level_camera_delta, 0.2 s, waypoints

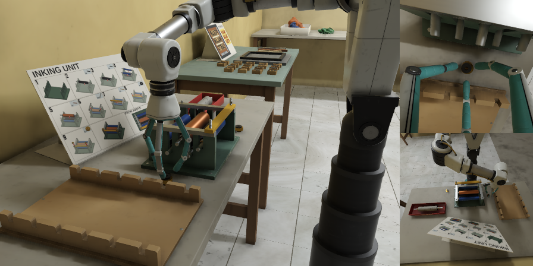R -90 415 796, 0 100 0, 78 0 -63, 40, tips 0 -26 199, 23 13 200, -23 13 199. Camera 457, 0 37 93, 100 0 0

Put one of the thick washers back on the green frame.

R499510502500500500501t500500500i500500500m500500500
